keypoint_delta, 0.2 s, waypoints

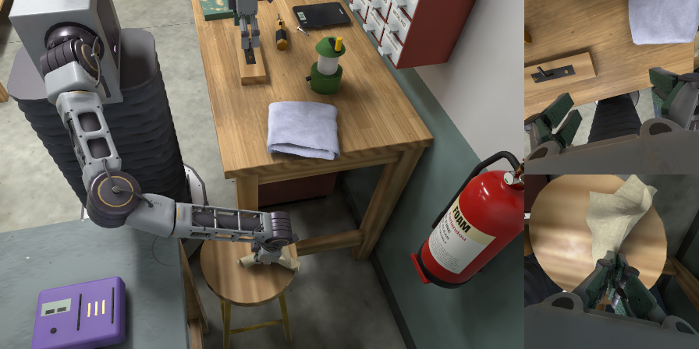R 9 1091 516, -16 98 12, 1 12 -99, 2. L -43 658 1031, 0 100 0, 21 0 -98, 112. Camera 1798, 1 79 61, 100 -1 0

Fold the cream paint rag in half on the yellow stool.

R522475517467495485469492476 L500500500500500500500500500
